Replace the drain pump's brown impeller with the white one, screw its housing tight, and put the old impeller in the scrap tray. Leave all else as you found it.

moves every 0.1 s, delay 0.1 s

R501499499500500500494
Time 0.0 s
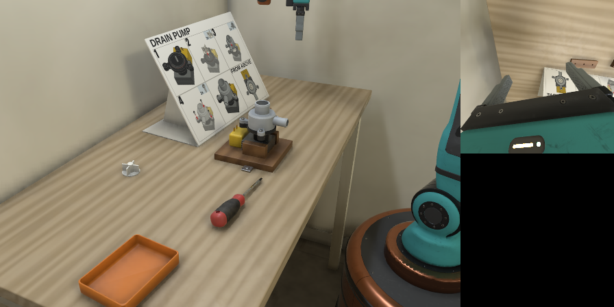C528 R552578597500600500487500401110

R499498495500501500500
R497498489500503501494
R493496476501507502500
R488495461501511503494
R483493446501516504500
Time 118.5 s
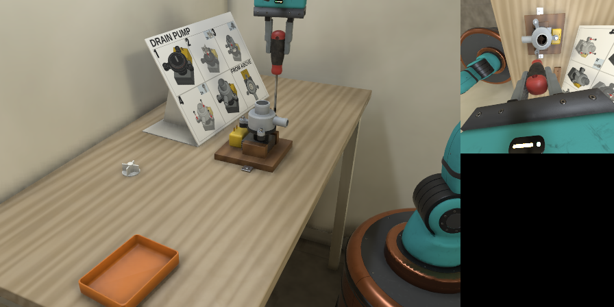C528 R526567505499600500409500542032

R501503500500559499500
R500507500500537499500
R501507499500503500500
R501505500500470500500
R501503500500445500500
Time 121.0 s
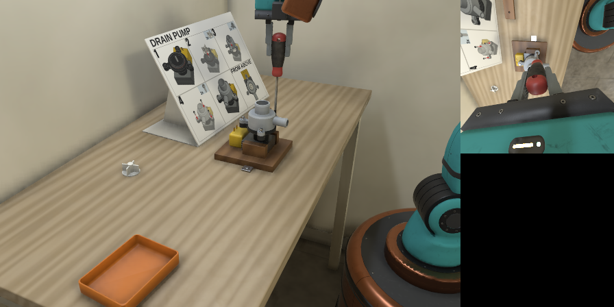C528 R526569505499600500600501503032

R500502500501424499500
R500500500501435500500
R501495500501456500500
R501492500501488500500
R501492500500523500500
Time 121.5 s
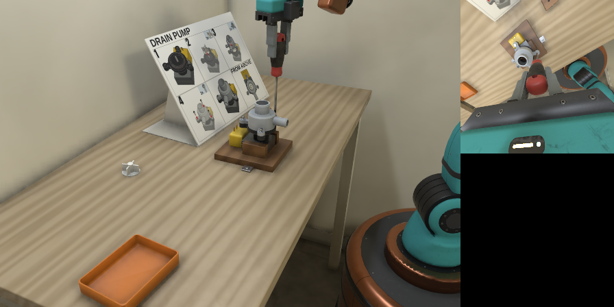C528 R526568505500600500571500571032

R501494500500550500500
R501497500500566500500
R502498500500572500500
R502498500500573500500
R502498500500574501500
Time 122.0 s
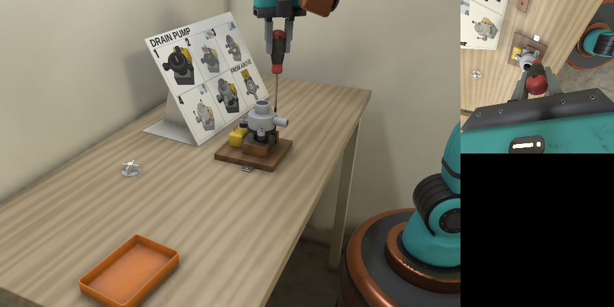C528 R526567505501600501600499498032

R502499500500574501500
R501499500500574501500
R501499500500574501500
R501498500500574501500
R501498499500575501500
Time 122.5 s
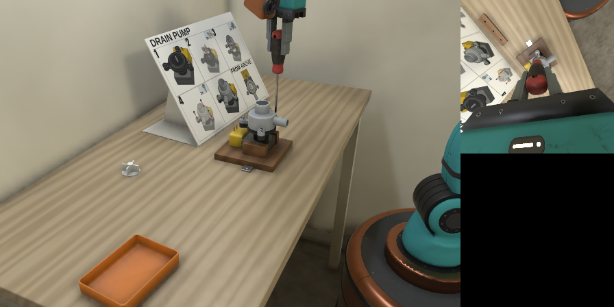C528 R526567505501600500551500414032

R502499499500575500500
R502499499501575500500
R501499500501574500500
R501499500501574500500
R501499499501574500500
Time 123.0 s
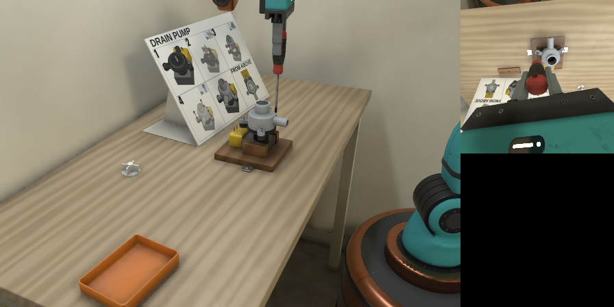C528 R526567505501600500453500412032

R501499499501575500500
R501498499501575500500
R500498500501574500500
R500498500500560500500
R500499500500538500500
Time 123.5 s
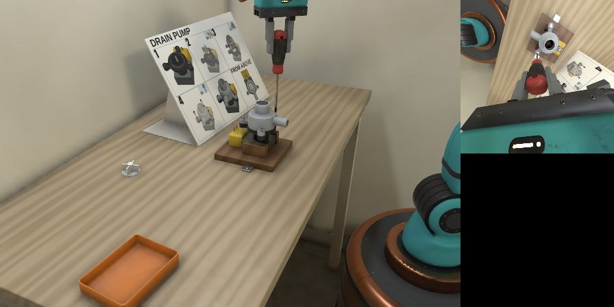C528 R526567505500600500400500492032

hold
hold
hold
hold
R502499500500504500500
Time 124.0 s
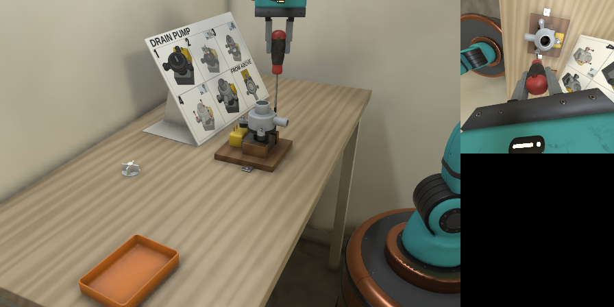C528 R526567505500600500400500507032

R501499500500523500500
R501499500500545500500
R501500500500562500500
R501500500500570500500
R501503500500559500500
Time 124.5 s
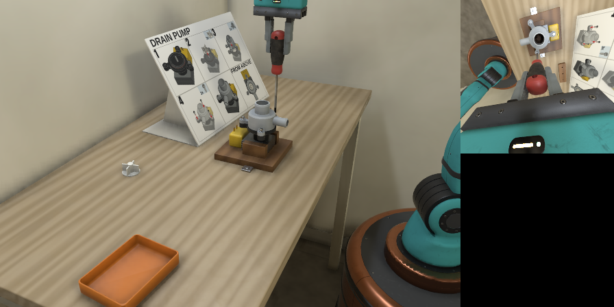C528 R526567505500600500419500559032

R501506500500538499500
R501507500500504499500
R501505500500470499500
R501503500500445500500
R501502500500431500500
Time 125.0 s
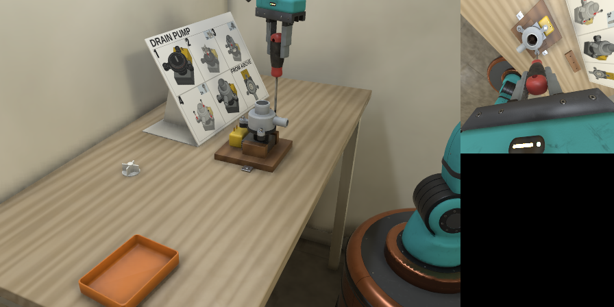C528 R526569505500600500423500563032

R502502500500426500500
R502502500500425500500
R502502500500425500500
R502502500500425500500
R502502500500425500500
